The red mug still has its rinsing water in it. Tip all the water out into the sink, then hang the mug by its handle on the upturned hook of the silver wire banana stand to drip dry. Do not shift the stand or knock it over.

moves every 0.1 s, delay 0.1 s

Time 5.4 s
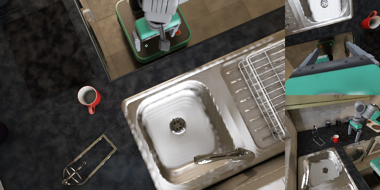C583 R511680320500600500408500460110e523653402

hold
R497502498499501500500
R493505494498502501500
R485510488496503501500
R477516481493505502500
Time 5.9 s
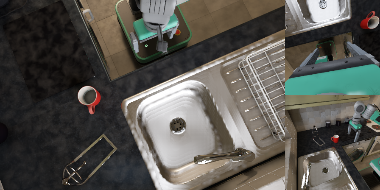C583 R509681318499600498408498462110e523653402

R468522475490507502500
R461526470487509502500
R456530469486510502500
R456531471485511502500
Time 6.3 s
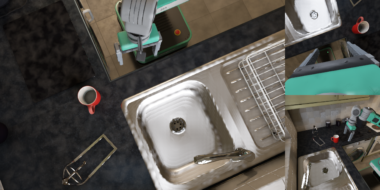C583 R495691307496599484404491473110e521653403

R455533473483511501500
R453533476482511500500
R453535479481511499500
R453536482480512498500
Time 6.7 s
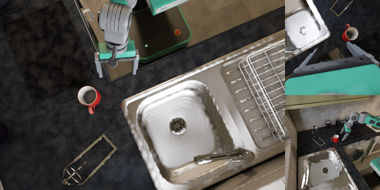C583 R476705296491593463401487491110e517652406

R454536487478513497500
R456535491478513496500
R461531496479513496500
R467527499482511496500
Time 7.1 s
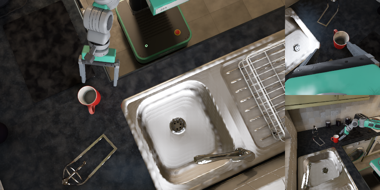C583 R457720291486579440401492512110e514652410

R477519501486508497500
R484513502490506498500
R491506501494504499500
R497501500
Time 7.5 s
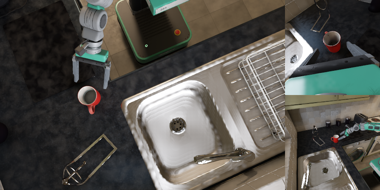C583 R448728292482568429403499524110e511653411

hold
hold
hold
R499505495
R497511490
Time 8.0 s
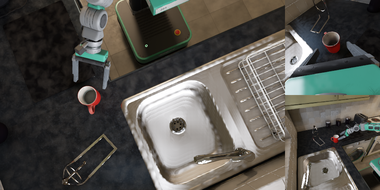C583 R448728292482567428403500525110e511653412

R496518482
R495521477499500500500
R495523475
R494522476
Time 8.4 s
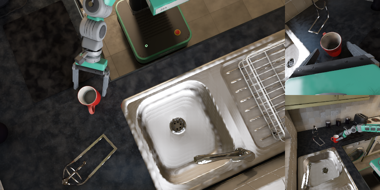C583 R446736284482567428403500525110e507656405

R495518480
R496514484
R497509490
R498506493
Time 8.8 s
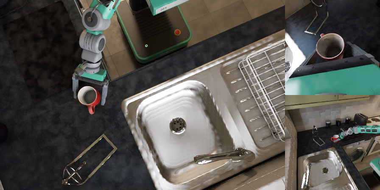C583 R444743276482567428403500525110e502661397

hold
hold
hold
hold
R500500500500500500460
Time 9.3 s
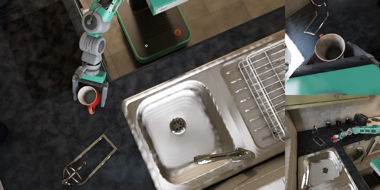C583 R443744275482567428403500525110e502662396

R500500500500500500460
R500500500500500500460
hold
R500500500500500500460
R500500500500500500460
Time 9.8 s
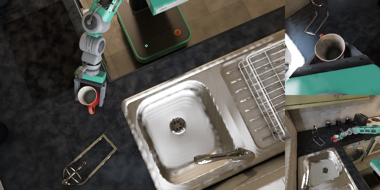C583 R443744275482567428403500525090e502662396

R500500500500500500460
R500500500500500500463
hold
hold
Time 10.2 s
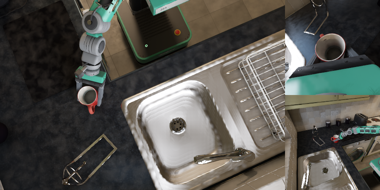C583 R443744275482567428403500525077e502662396

hold
hold
R500497500
R500493500
R501484502
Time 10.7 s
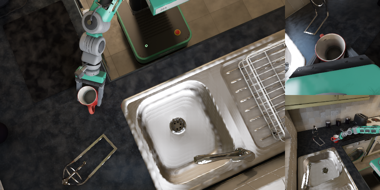C583 R443744275482567428403500525077e502662396

R503476503
R510472503500501499500
R518474500
R530480497501502498500
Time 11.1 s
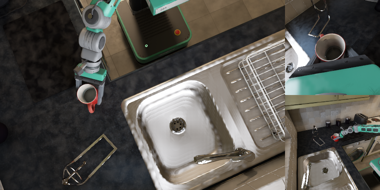C583 R446735275482567428403501526077e504660399

R539487494502503497500
R547493491502503496500
R552497489502504496500
R554499489501504495500
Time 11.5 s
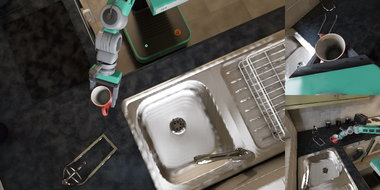C583 R463730272482570430405505530077e512656401

R554498488501504495500
R554498489502503496500
R554498489502503496500
R554499489502504495500
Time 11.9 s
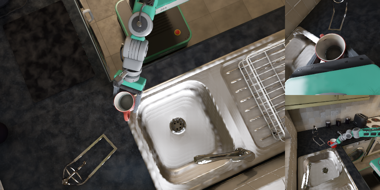C583 R486730267482572433407510535077e519655400

R554498488502504495500
R554498488501503496500
R555499488501503496500
R554499489501504495500
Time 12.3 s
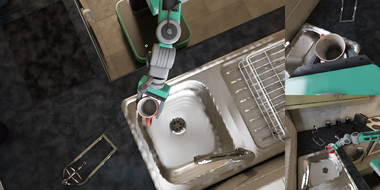C583 R509730262483575436410515541077e526657396

R553499489502504495500
R553498489502504496500
R554498488501504496500
R554498488501504495500
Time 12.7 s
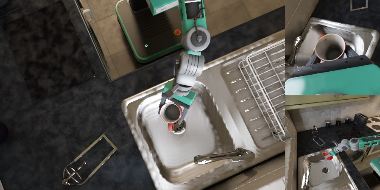C583 R531730257484578439414519547077e533660390

R552499489501503495500
R546499490501502496500
R538499492501502497500
R527498494501502498500
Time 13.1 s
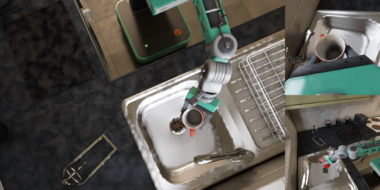C583 R552730252486580442418523552077e542667382

R517498496
R508498499500500499500
R502499500
hold
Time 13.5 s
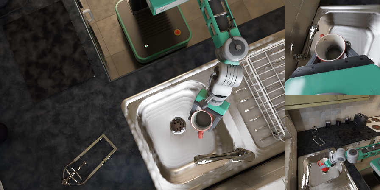C583 R559730251487581443419524553077e546671379

hold
R500499501500501498500
R501498500501502495500
R504498499503503490500
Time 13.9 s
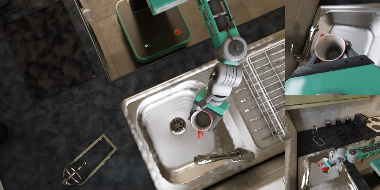C583 R559730251488581443420526554077e546671379

R505498498504504486500
R506497498504504483500
R506496498503504482500
R505495499502504482500
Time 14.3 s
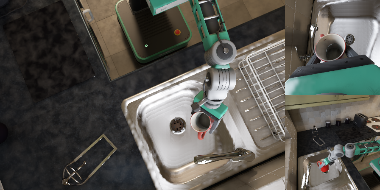C583 R561729250502585448430538560077e542671377

R505494499502504482500
R504494499502504482500
R504495498502505481500
R503497498501505481500
